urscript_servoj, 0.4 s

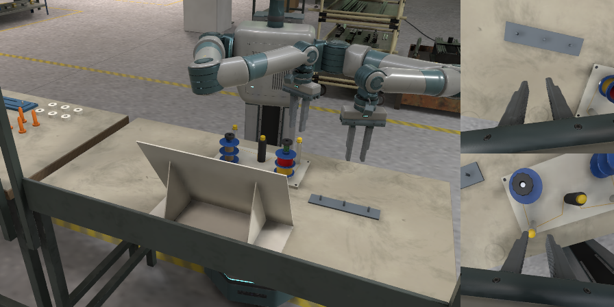R joints 93 -6 -80 121 -83 97 -14, 318 126 161, 0 0 -100, -62 -78 0, 34. L joints 91 64 -83 129 -84 96 -106, 462 320 139, 0 0 -100, 14 -99 0, 34. Torso joints 684. Base. Camera 1685 133 787, -86 -15 -48, -19 98 2
servoj([1.6232, -0.1075, -1.3960, 2.1058, -1.4435, 1.6876, -0.2436]) # right
rq_move(187) # right
servoj([1.5965, 1.1087, -1.4400, 2.2478, -1.4712, 1.6806, -1.8579]) # left
rq_move(187) # left
set_torso([0.684])
set_base([0.000, 0.000, 0.0000])

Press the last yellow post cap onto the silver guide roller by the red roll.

servoj([1.7688, 0.0183, -1.2776, 2.2239, -1.2333, 1.6784, -0.2151]) # right
rq_move(114) # right
servoj([1.5994, 1.1086, -1.4383, 2.2459, -1.4676, 1.6832, -1.8591]) # left
set_torso([0.682])
set_base([0.000, 0.000, 0.0001])
